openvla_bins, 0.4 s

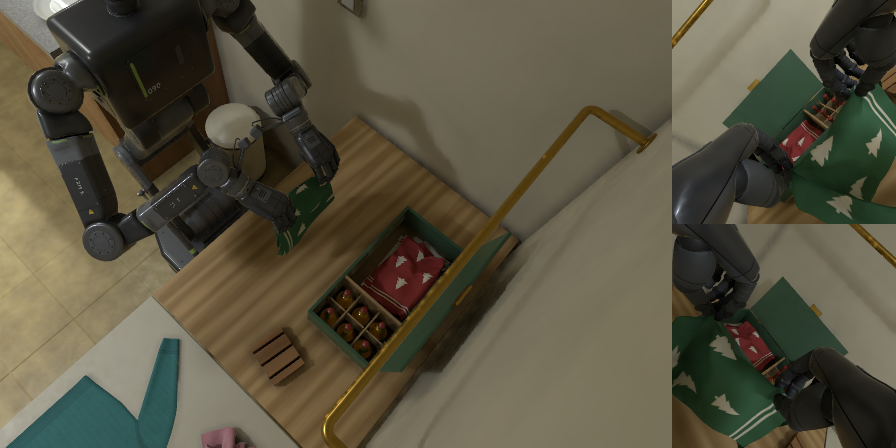R -132 -11 1124, 18 56 81, 93 17 -32, 0, tips 18 46 121, 24 59 125, 5 59 125, -13 54 122, -27 56 110. L -42 -123 1181, 17 56 81, -59 -60 54, 0, tips 14 -48 120, 20 -59 124, 4 -58 124, -13 -55 122, -28 -57 109. Base. Camera 2052, 7 -41 -91

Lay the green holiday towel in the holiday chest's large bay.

130 120 121 126 136 144 0 128 128 128 128 128 128 128 128 128 128 127 128 128 128 128 142 124 120 128 135 144 0 128 128 128 128 128 128 128 128 128 128 128 128 128 128 128 128 128 128
